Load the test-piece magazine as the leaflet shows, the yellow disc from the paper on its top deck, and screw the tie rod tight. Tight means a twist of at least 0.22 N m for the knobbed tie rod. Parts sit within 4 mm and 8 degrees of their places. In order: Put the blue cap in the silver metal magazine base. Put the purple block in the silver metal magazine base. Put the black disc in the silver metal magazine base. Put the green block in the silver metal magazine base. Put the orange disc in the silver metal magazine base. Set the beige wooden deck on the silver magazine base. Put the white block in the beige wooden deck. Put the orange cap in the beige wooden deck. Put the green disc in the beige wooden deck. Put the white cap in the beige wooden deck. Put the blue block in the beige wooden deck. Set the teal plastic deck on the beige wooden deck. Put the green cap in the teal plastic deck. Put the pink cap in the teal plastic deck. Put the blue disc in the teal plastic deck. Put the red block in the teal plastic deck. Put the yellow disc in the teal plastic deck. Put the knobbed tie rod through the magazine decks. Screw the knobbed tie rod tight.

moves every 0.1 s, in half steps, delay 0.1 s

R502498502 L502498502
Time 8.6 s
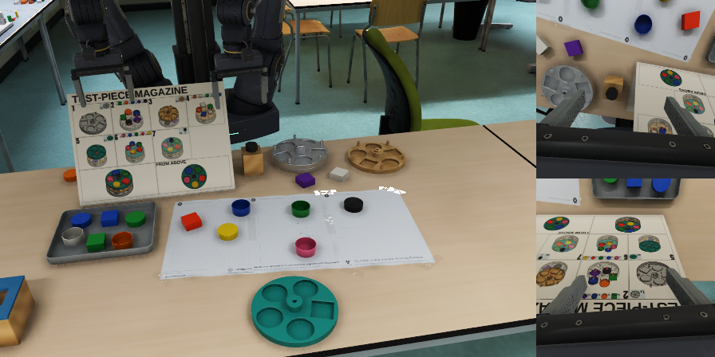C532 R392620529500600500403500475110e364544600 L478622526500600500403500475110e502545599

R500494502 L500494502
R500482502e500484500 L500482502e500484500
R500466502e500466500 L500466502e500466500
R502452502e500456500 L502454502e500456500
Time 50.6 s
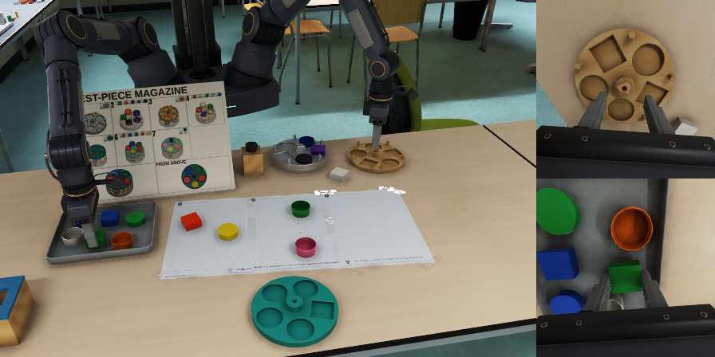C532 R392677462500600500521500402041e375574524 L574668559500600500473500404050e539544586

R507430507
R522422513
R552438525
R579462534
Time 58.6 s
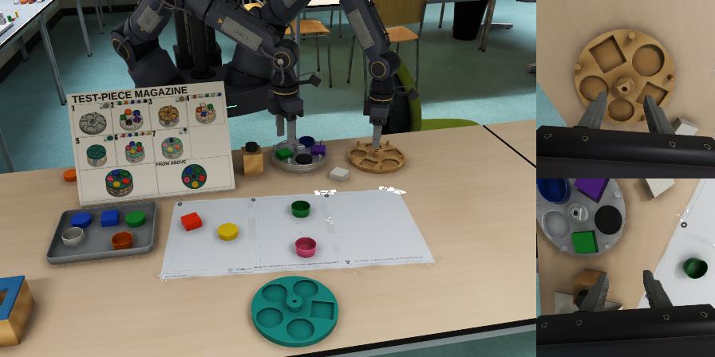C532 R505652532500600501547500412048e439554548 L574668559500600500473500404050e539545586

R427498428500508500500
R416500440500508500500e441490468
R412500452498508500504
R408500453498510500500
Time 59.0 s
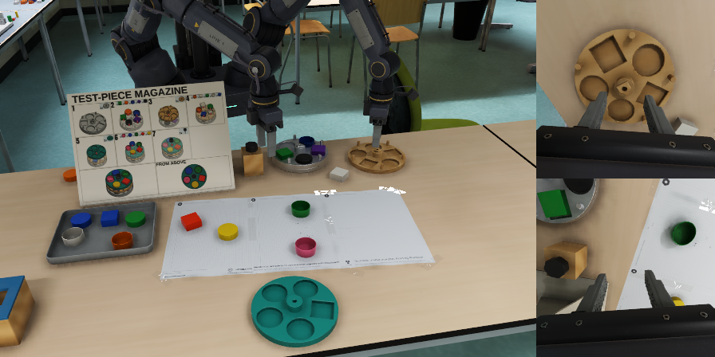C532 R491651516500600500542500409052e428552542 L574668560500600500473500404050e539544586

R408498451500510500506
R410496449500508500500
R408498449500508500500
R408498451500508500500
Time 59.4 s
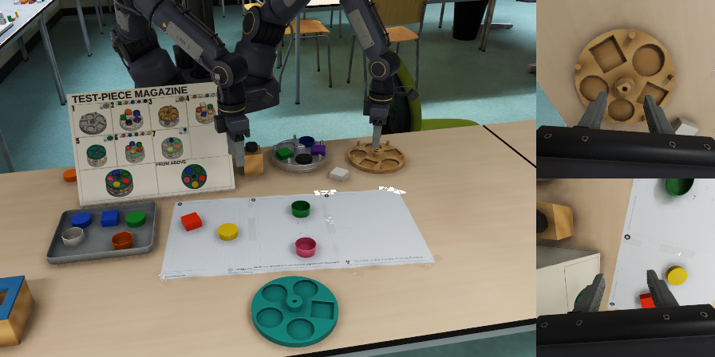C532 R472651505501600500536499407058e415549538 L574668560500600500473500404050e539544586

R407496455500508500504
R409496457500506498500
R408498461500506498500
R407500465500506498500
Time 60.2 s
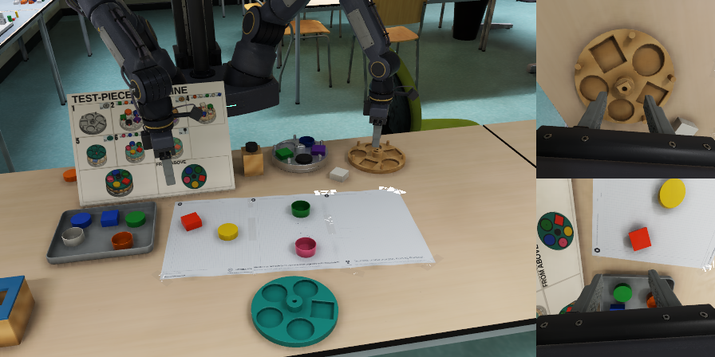C532 R433651486503600501527500404062e389547536 L574668560500600500473500404050e539544586

R403502476501502494500
R400504480501502494500
R401504486501500494505
R402502490501500494497
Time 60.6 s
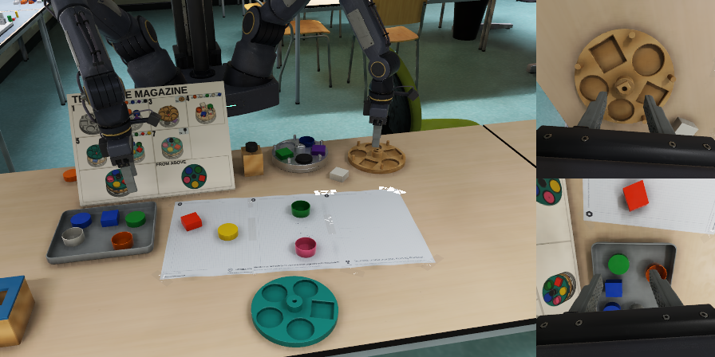C532 R412652480507600501525500403067e376549537 L574668560500600500473500404050e539544586

R400502492501500494500
R397502493502500492500
R397500495502500492500
R393500493501500494500
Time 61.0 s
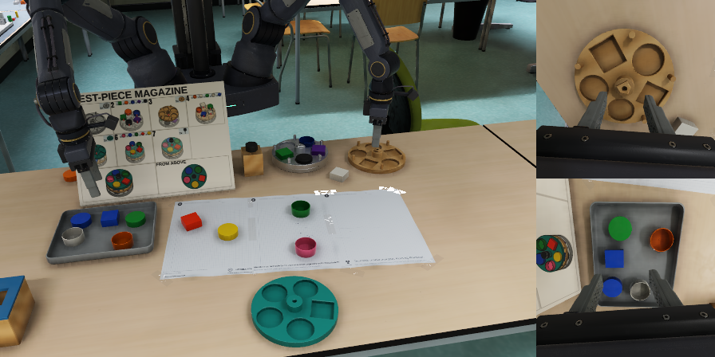C532 R391652478512599503525500403064e364551539 L574668560500600500473500404050e539544586

R399500494501500494500
R404500503504500493500
R403498515502500492500
R408502530501500494500
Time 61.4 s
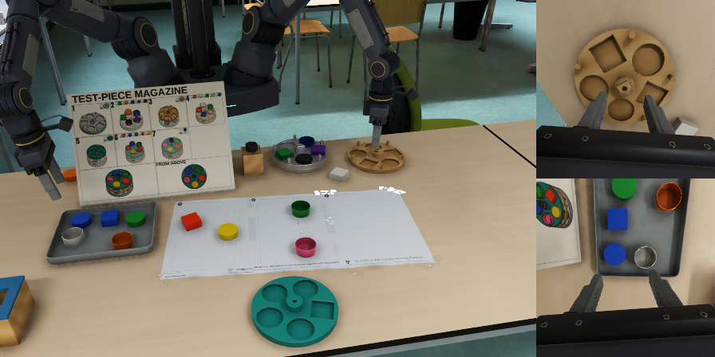C532 R369652477518598505525500403064e354555542 L574668559500600500473500404050e539544586

R411506547501502496500
R430510565501502496500
R449510579
R462510588
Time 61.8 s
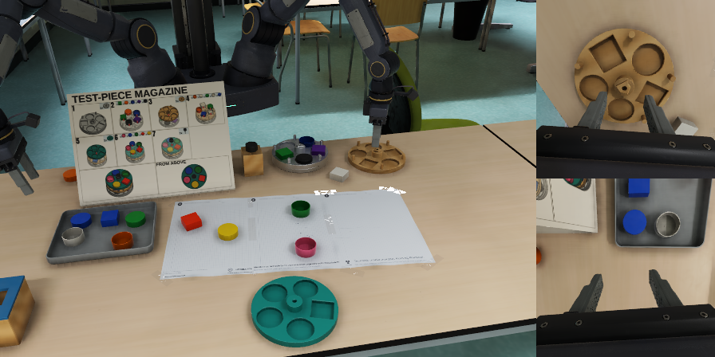C532 R350654486522597505525500403064e344555549 L574668559500600500473500404050e539544586

R470510596
R478510600
R484512599
R486512599
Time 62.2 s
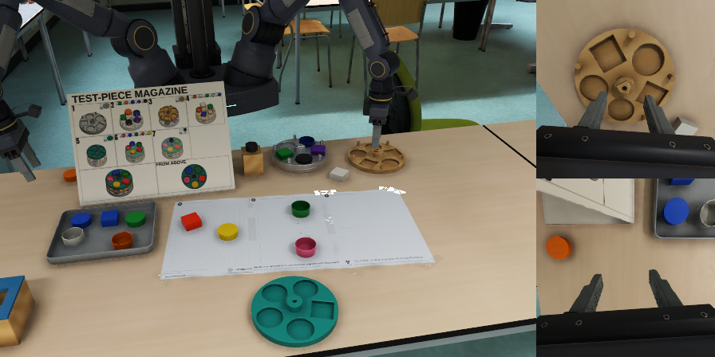C532 R343657506522597505525499403064e340547561 L574668560500600500473500404050e539544585

R484510601
R484508599
R487512595
R500526580
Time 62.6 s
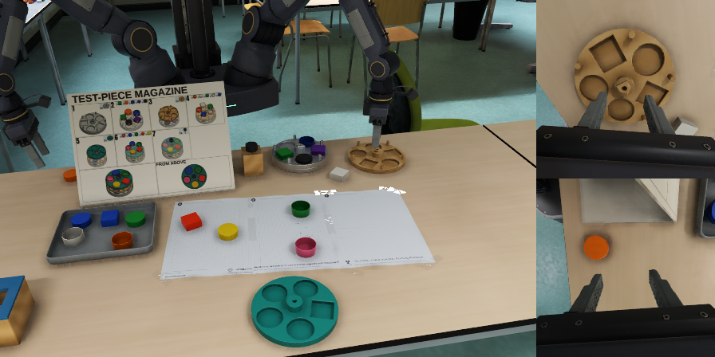C532 R340659527522598505525499403064e340541572 L574668559500600500473500404050e539544585

R513540556
R522546533
R527546518
R523534507
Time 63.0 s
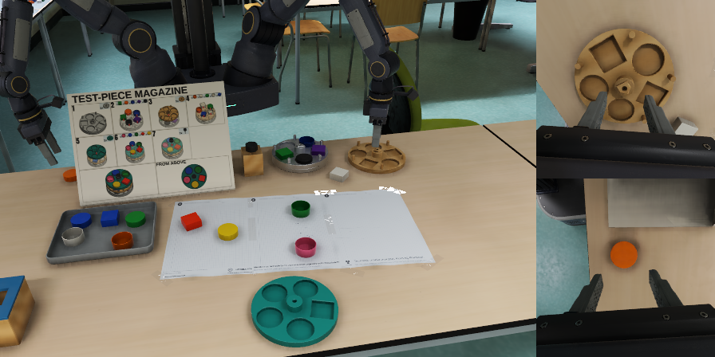C532 R341666539522597505524499403064e338541574 L574668560500600500473500404050e539545585

R514520503
R505508503
hold
hold
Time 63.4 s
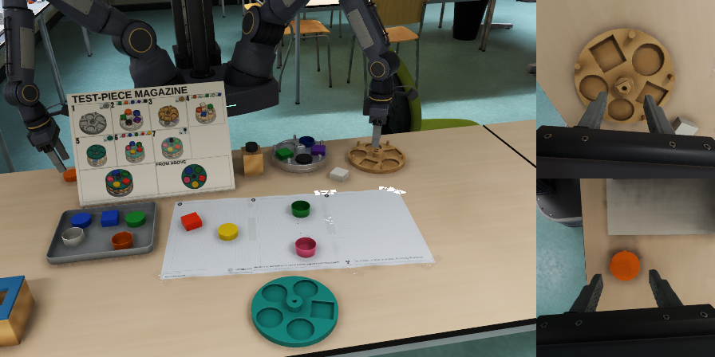C532 R345672541522597505525500403064e336544571 L574668559500600500473500404050e539545585

R504506503
R507516504500498498503
R509530504
R507536504500500500496
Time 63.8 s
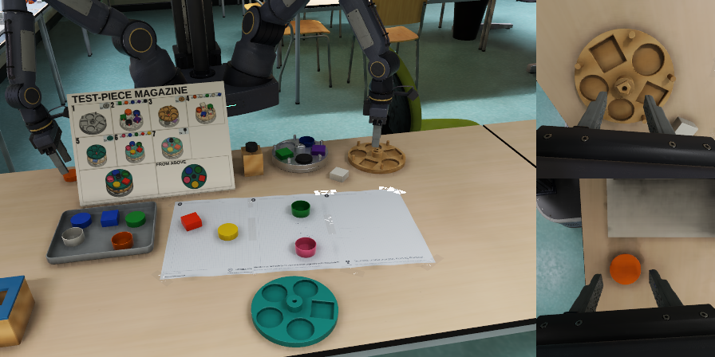C532 R346675541523597506525500403064e336546570 L574668559500600500473500404050e539545585

R509530504
R508520502500500502497
R506510501
hold
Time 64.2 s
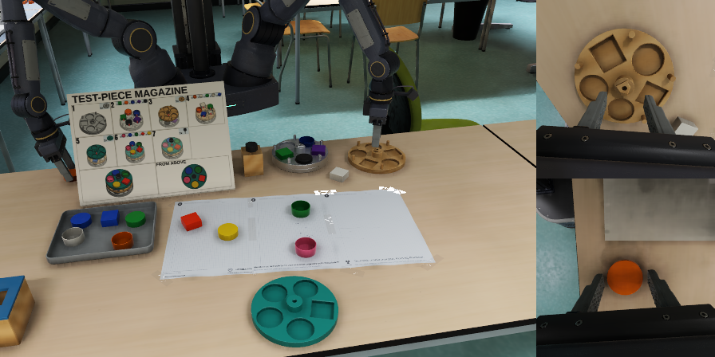C532 R348681541522597506525500403060e334550567 L574668559500600500473500404050e539545585

hold
R499498504500500500497
hold
hold
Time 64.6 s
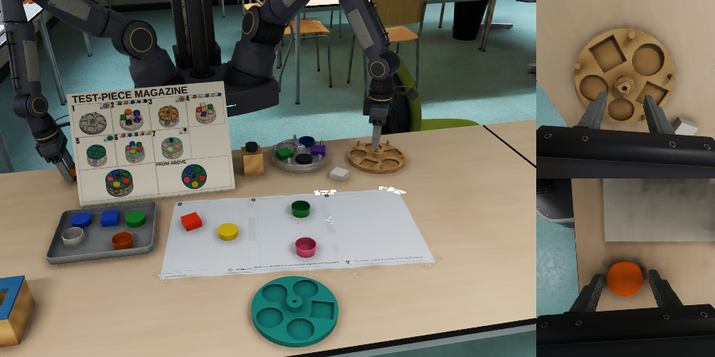C532 R348681541522597506525500403064e334551566 L574668559500600500473500404050e539545585

hold
R500498500500500500497
hold
R500500502498500500497
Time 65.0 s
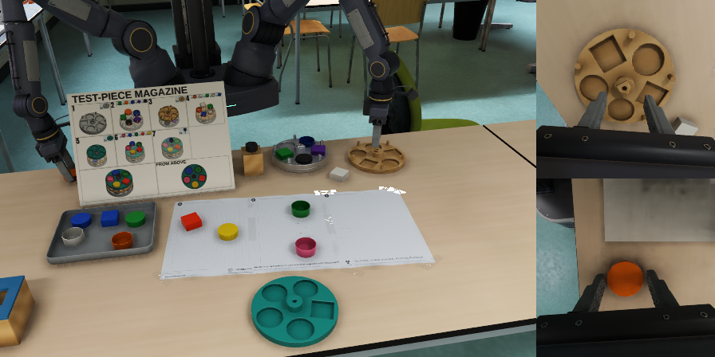C532 R348681541522597506525500403058e334551566 L574668559500600500473500404050e539545585

R500500502
R500498502500500500497
hold
R500498502500500500497
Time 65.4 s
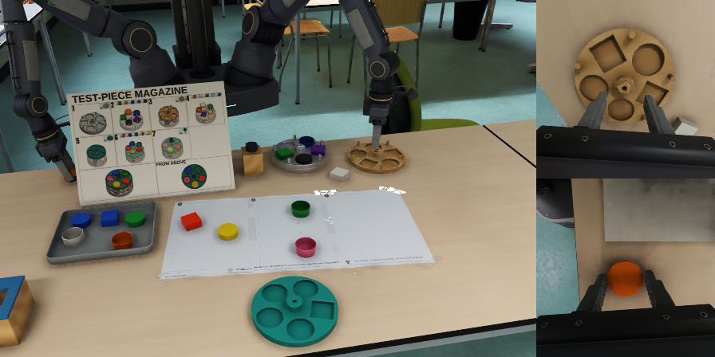C532 R348681541522597505525500403052e334551566 L574668559500600500473500404050e539545585

R500500502
R500500502500500500497
hold
R500500502500500500497
R500500502500500500497
R500500502500500500497
hold
R500500502500500500497
R500498500
R496492499
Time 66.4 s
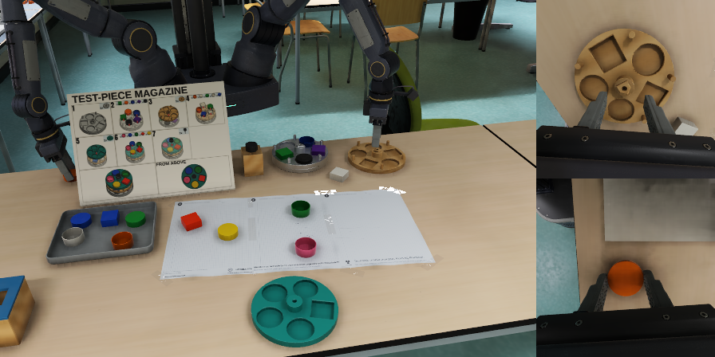C532 R348681541522597506525500403048e334551566 L574668559500600500473500404050e539545585

R492482498
R484466497
R477448493
R470432486
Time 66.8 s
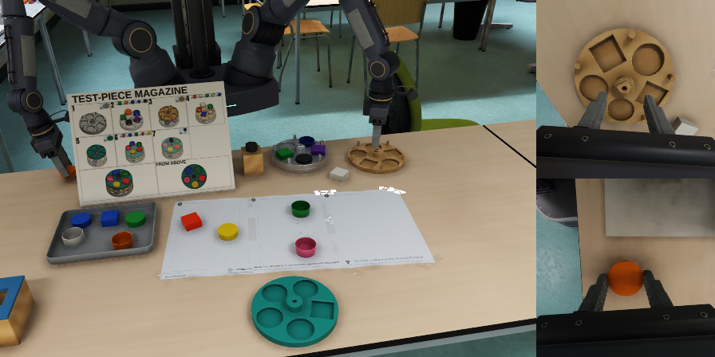C532 R345676540522597506525500403048e335548569 L574668559500600500473500404050e539545585

R466424477
R479438451
R495458425
R508474408
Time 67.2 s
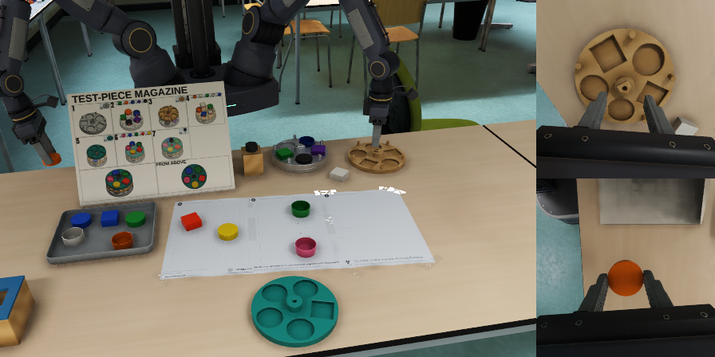C532 R340662532522597505525500403048e338541574 L574668560500600500473500404050e539545585

R513484405
R513488405
R509488404
R512488398
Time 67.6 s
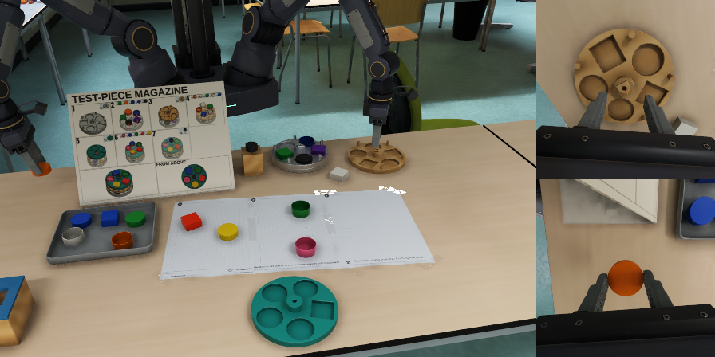C532 R342659511522597506525500403048e339546564 L574668559500600500473500404050e539545585

R516488399
R526486403498498500500
R534486411498494500500
R551488421500488500500
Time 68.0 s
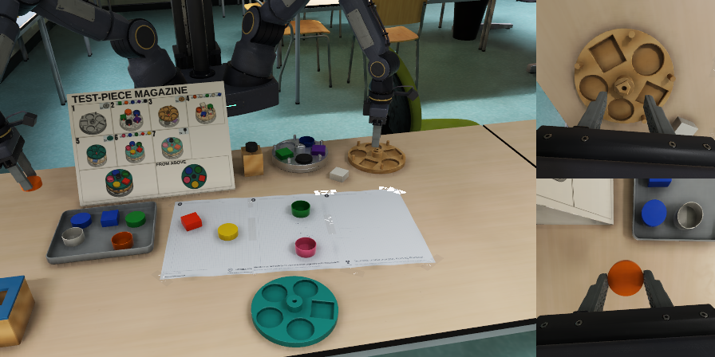C532 R347656490522597506526500404048e342554552 L574668559500600500473500404050e539544585

R567488432500482500500
R581488451498478500500
R587490473498474502500
R596492489498470502500
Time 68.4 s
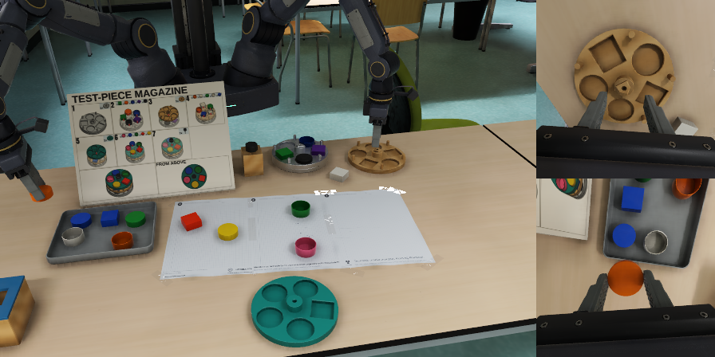C532 R362654477521597509540500408048e349560542 L574668559500600500473500404050e539544586

R602494500500470500500
R602496508500470500500
R604498511500468500500
R604496511500468500500
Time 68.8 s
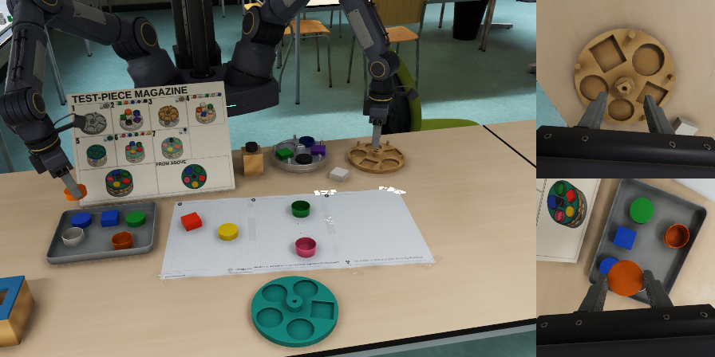C532 R384653477518597513560500420048e357559537 L574668559500600500473500404050e539544586

R600496510500470498500
R600496512500468498500
R598500512500468500500
R593498513498470500500
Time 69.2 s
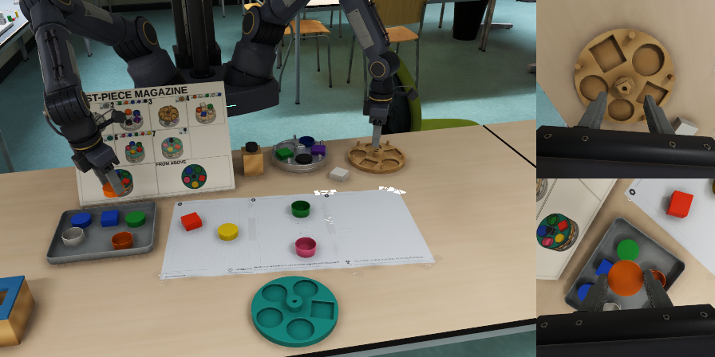C532 R406653479515597518577500436048e367559533 L574668559500600500473500404050e539544586

R593496517498470500500
R591496523500468500500
R593496527500468500500
R596494532500468498500
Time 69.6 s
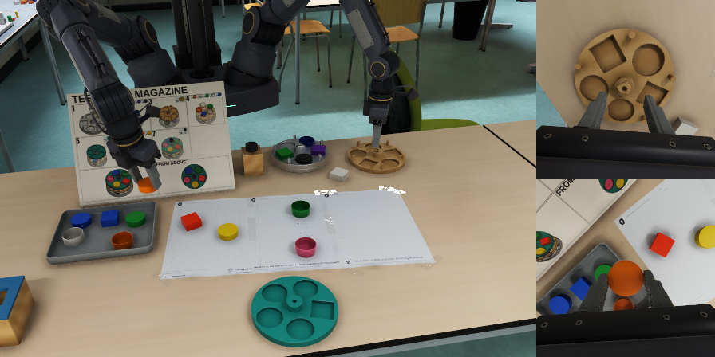C532 R426653483510597520590500456048e378560529 L574668560500600500473500404050e539544586

R595494536500468498500
R594494537500470500500
R592496539500470500500
R592496541500468500500
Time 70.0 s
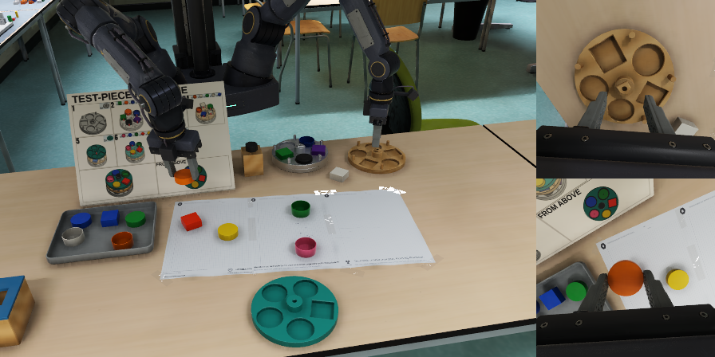C532 R446652491505597522598500478048e390561527 L574668560500600500473500404050e539544586

R588498540500470500500
R589498545500470500500e562518496
R584500550498470500500
R582500557498470498500
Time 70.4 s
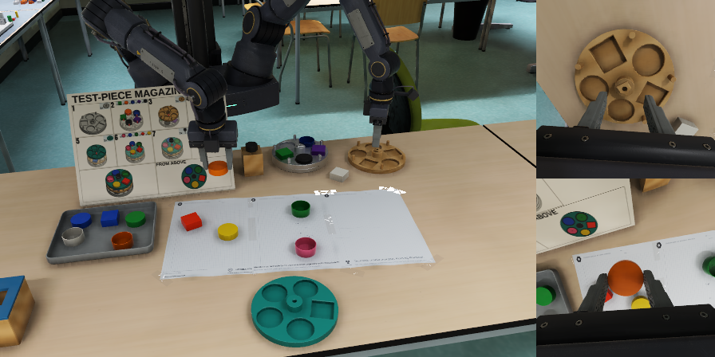C532 R466652500500597523600500501048e404564526 L574668560500600500473500404050e539544586

R579500563500470498500
R581500563500470500500
R579500561500470500500
R579500561500470500500
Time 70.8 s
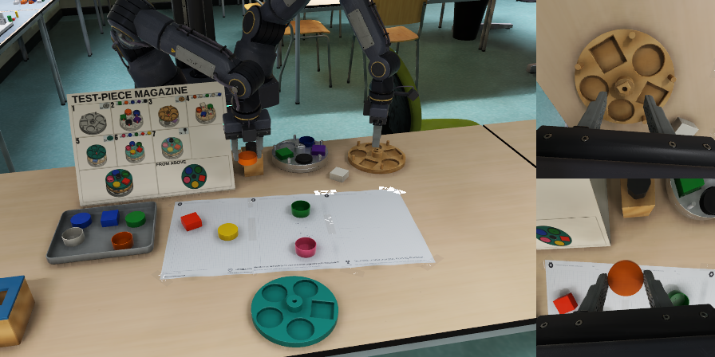C532 R483652513495597522597500523048e417566529 L574668560500600500473500404050e539544585

R574502560500472500500
R573502564500472498500
R566500566500472498500
R558502575500472498500
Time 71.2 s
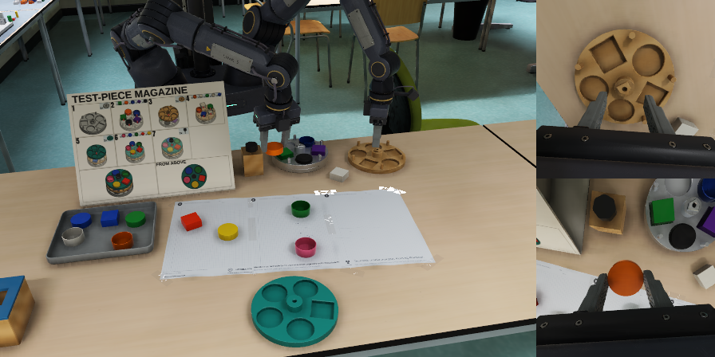C532 R500653526490597521590500544048e433569534 L574668560500600500473500404050e539544585

R548504585500474500500
R532508594500476500500
R515512597498478500500
R500516600500482498500
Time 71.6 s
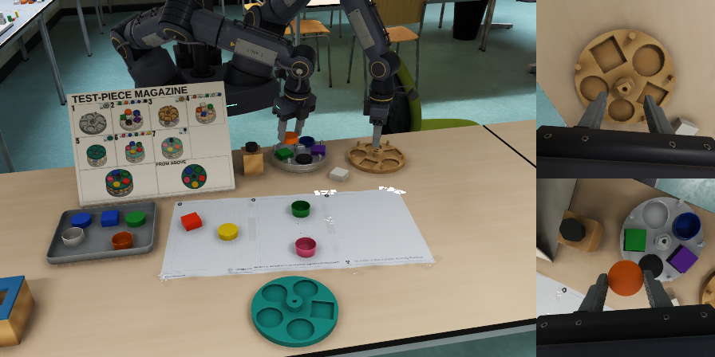C532 R509654545486597518580500560048e443570541 L574668560500600500473500404050e539544585

R493516596500486498500
R491518596500486500500
R490522588500486500500
R491534564500490500500
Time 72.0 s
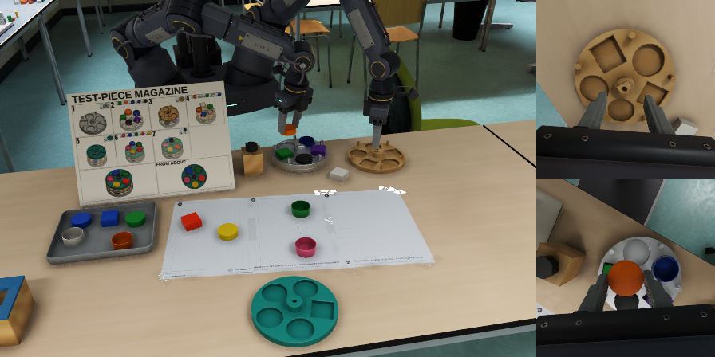C532 R508659565484597516572500569048e447567546 L574668560500600500473500404050e539544585

R492544537e516528503
R495550513
R500548502
R500534498
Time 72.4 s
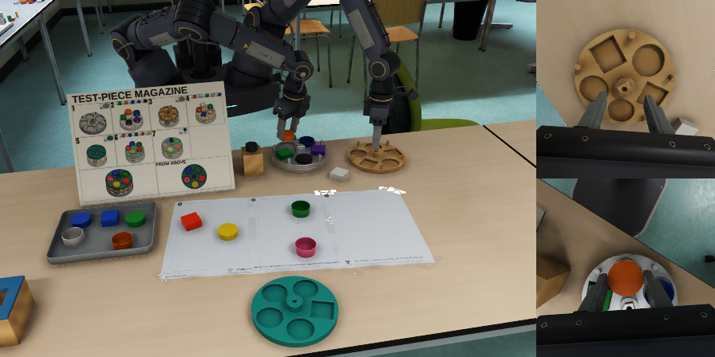C532 R507669572484597516570500572048e450571547 L574668559500600500473500404050e539545586

R498522500
R496510499
R498504500
hold
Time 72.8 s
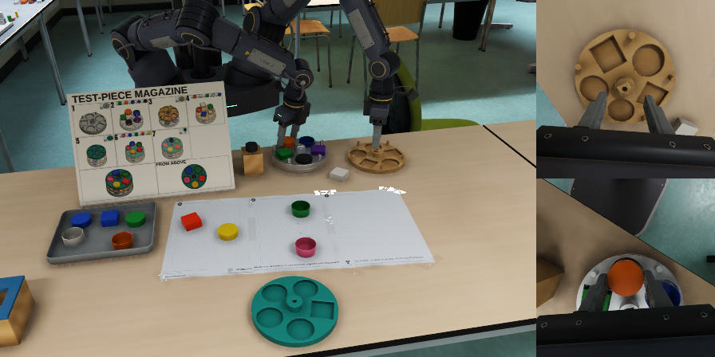C532 R507673572484597516570500572048e452575547 L574668560500600500473500404050e539544586

R498498502500498500500
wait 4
R498498500
hold
hold
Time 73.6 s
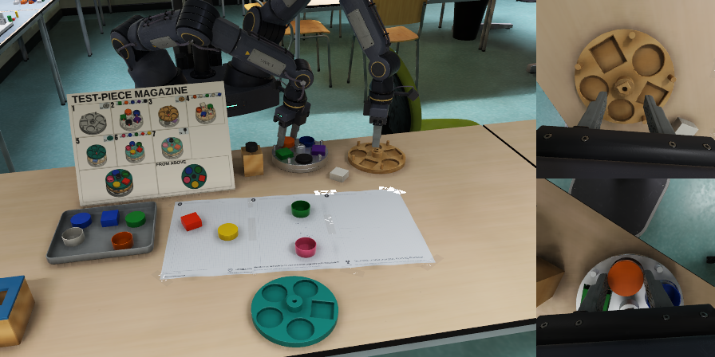C532 R507673572483597516569500572048e452575547 L574668560500600500473500404050e539544586

hold
R497500504
R497502505
R497504505
R497502505
hold
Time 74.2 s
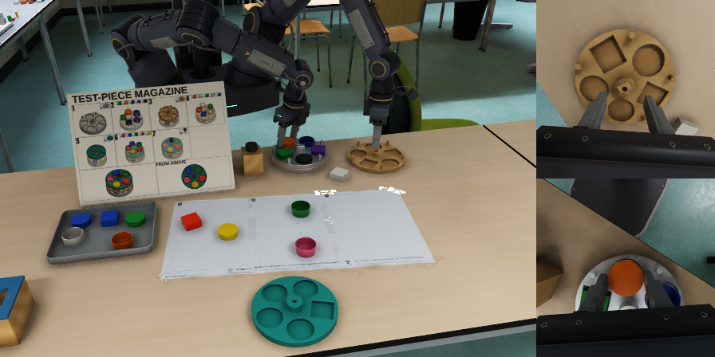C532 R507674572483597516569500572048e452575547 L574668560500600500473500404050e539544586

hold
hold
R500502502
R500504502
R500506500
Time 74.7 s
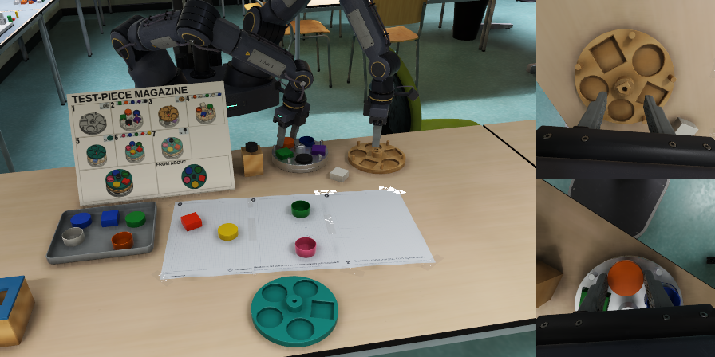C532 R507674573483597516569500572048e452575547 L574668560500600500473500404050e539544586

R500508502
R497508504
R497504504
hold
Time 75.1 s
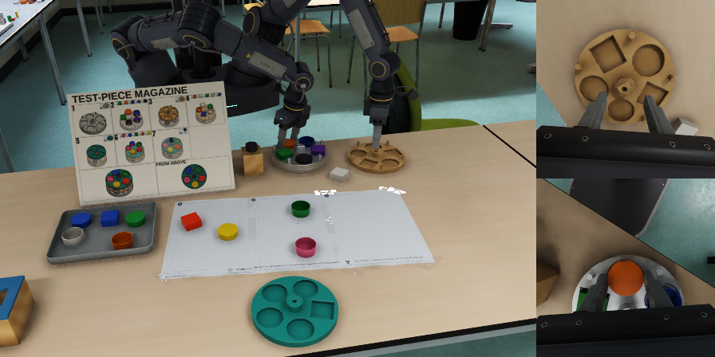C532 R507676573483597516569500572048e453576547 L574668560500600500473500404050e539544586

hold
hold
R497500504500500500507
hold
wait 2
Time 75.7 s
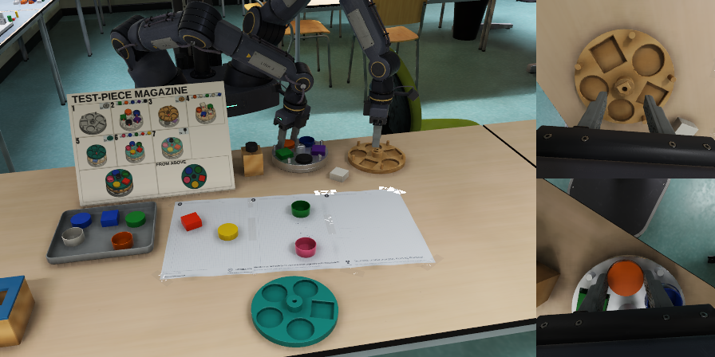C532 R507676573484597515569500572049e453576547 L574668560500600500473500404050e539544586

hold
hold
R498498500
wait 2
R498490500
R500480498
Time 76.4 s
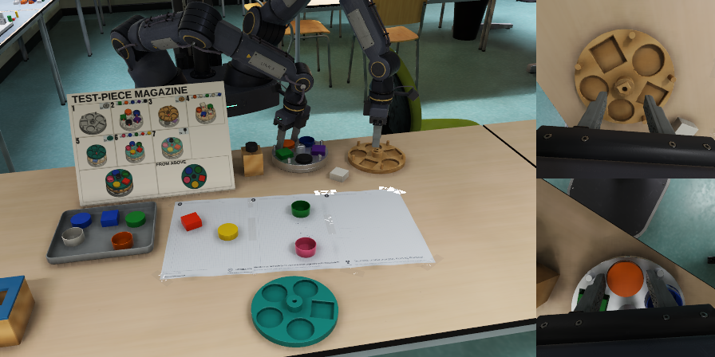C532 R507676573483597516569500572055e453576547 L574668560500600500473500404050e539544586

R502462498
R503446495
R505430485500500498500
R508424471499500496500
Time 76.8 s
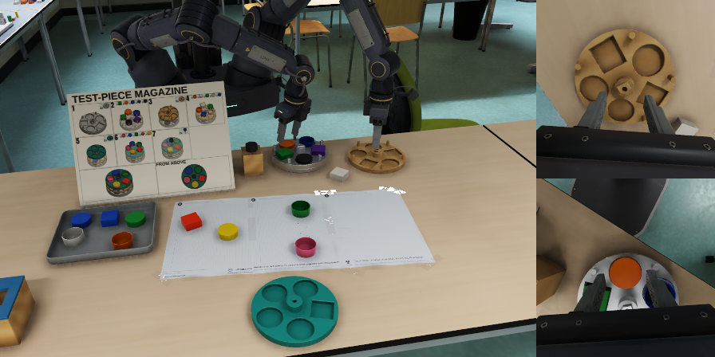C532 R508669572484597516569500572055e451572548 L574668560500600500473500404050e539544586

R507436444493500493500
R502458421489500492500
R500478408490502490500
R501484402488502487500
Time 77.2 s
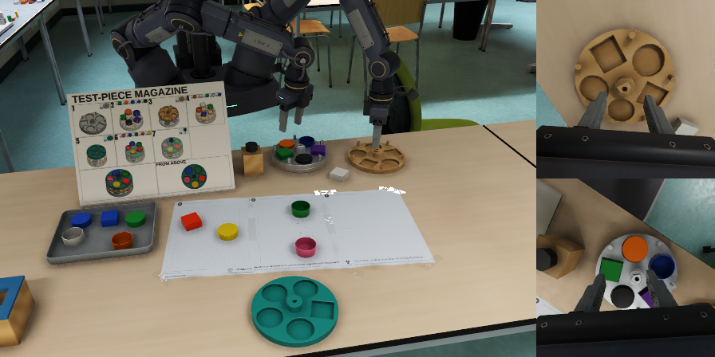C532 R509656561488599512569500572055e446565546 L574668560500600500473500404050e539544586

R493488405488504489500
R481488404488508489500
R463494409491514492500
R450498412493518494500
